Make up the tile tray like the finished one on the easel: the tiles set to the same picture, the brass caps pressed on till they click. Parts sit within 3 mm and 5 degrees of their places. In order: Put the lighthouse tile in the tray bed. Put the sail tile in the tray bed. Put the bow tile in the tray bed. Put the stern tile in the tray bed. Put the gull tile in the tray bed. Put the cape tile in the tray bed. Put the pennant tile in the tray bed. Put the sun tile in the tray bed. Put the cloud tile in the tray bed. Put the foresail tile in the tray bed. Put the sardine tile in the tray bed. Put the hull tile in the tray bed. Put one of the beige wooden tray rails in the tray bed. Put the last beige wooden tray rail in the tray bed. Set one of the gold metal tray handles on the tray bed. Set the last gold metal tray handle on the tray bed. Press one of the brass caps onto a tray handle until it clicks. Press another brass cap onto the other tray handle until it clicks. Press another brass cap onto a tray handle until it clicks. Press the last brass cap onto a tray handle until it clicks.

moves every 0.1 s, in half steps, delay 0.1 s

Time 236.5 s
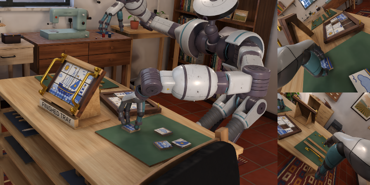C520 R465605816500600500428500431119t521486652i530630654m506630655e522604928 L504669621499600500567501426046t521474653i530409654m506407654e627613623

L513496497t500501500i500499500
L520500497t500497500i500502500m500501500e519492495
L525500496t500501500i500499500m500500501
L529500495t500497500i500502500m500501500
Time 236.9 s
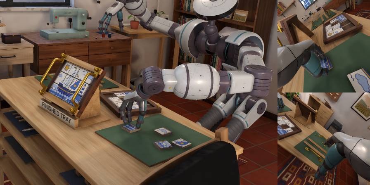C520 R465605816500600500428500431119t521486652i530630654m506630655e521605927 L507668621499600500567500426042t521472653i530411654m506409654e631611622

L533498494t500502500i500499500
L541502494500502500500t500502501
L545500493
L549500492502502499500
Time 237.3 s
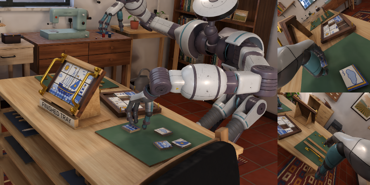C520 R465605816500600500428500431119t521486652i530630654m506630655e521604927 L515668619499600500566500425044t521474653i530410654m506410654e640612621

L551500491502502499500
L551500491
L549500492500502500500e543494500
L545500496
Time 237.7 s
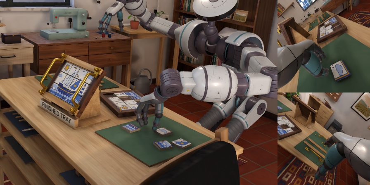C520 R465605816500600500428500431119t521486652i530630654m506630655e521604927 L526668618499600500566501425044t521474654i530410654m506410654e650612621

L539498495502502499500
L533500497
L526500495
L520500497
